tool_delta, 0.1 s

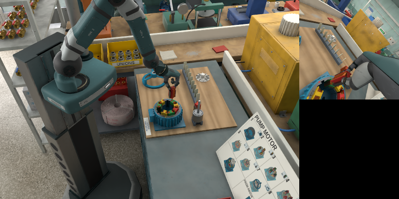R 86 905 1070, 3 100 -4, 92 -1 39, 7, tips 16 31 124, 16 62 125, 6 45 62. Base. Camera 1113, -2 68 73, 100 4 0

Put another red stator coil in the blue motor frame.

R479444502502499506493t503532485i505467483m500500500 B500500500
